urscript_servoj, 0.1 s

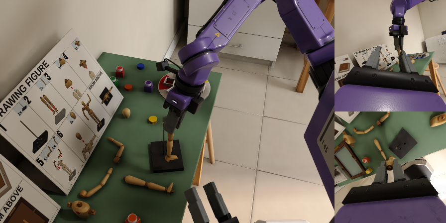R joints 146 35 46 111 99 72 71, 501 -138 186, 26 8 -96, -55 -81 -21, 20. L joints 108 60 41 126 -122 63 134, 445 63 193, 35 -86 37, -73 -50 -47, 52. Torso joints 605. Base. Camera 527 435 807, -2 -71 -71, -100 2 0
servoj([2.5416, 0.6157, 0.8036, 1.9357, 1.7328, 1.2495, 1.2460]) # right
rq_move(200) # right
servoj([1.8807, 1.0401, 0.7197, 2.1943, -2.1350, 1.1056, 2.3450]) # left
rq_move(114) # left
set_torso([0.605])
set_base([0.000, 0.000, 0.0000])

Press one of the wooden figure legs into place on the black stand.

servoj([2.5240, 0.4787, 0.7692, 1.9005, 1.7163, 1.3337, 1.3640]) # right
rq_move(255) # right
servoj([1.8805, 1.0391, 0.7196, 2.1923, -2.1366, 1.1068, 2.3468]) # left
